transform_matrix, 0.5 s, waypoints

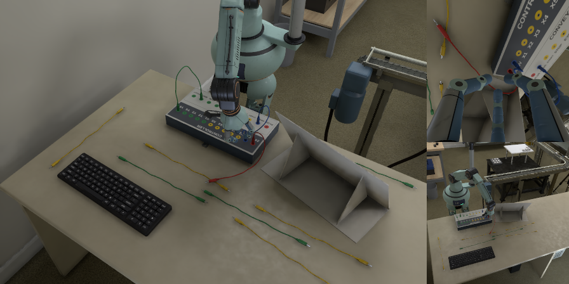R 453 269 153, -27 7 -96, -94 16 28, 26, tips 0 -21 146, 18 11 146, -18 11 146. Base. Camera 1336 759 1147, -58 -39 -71, -56 83 0
matrix: -0.178 -0.945 -0.275 0.453 -0.984 0.164 0.073 0.269 -0.024 0.283 -0.959 0.153; gripper: 0.026; thumb: 0.000 -0.021 0.146; index: 0.018 0.011 0.146; middle: -0.018 0.011 0.146
base: 0.000 0.000 0.000

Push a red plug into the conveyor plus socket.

matrix: -0.145 -0.966 0.215 0.503 -0.989 0.142 -0.027 0.255 -0.004 -0.216 -0.976 0.124; index: 0.018 0.011 0.147
